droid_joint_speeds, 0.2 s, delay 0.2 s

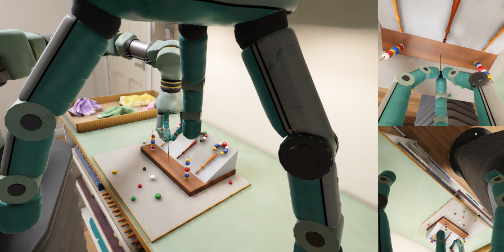R joints 120 42 -78 122 -99 129 96, 330 -170 360, 0 0 -100, -57 82 0, 142, tips 0 -82 147, 71 41 147, -71 41 147. L joints 100 61 -102 113 -119 102 -6, 441 326 130, 0 0 -100, 91 -42 0, 7, tips 0 11 146, 10 -6 146, -10 -6 146. Torso joints 331. Base. Camera 299 -282 448, 29 87 -41, 95 -29 7

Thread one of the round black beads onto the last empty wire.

[0.00, 0.00, 0.00, 0.00, 0.00, 0.00, 0.00, 0.00, 0.000, 0.000, 0.000, 0.000, 0.000, 0.000, 0.000, 0.000, 0.000, -0.08, 0.00, -0.01, 0.00, -0.03, -0.08, 0.04, 1.00, 0.000, 0.000, 0.000, 0.000, 0.000, 0.000, 0.000, 0.000, 0.000, 0.000, 0.000, 0.000, 0.00]
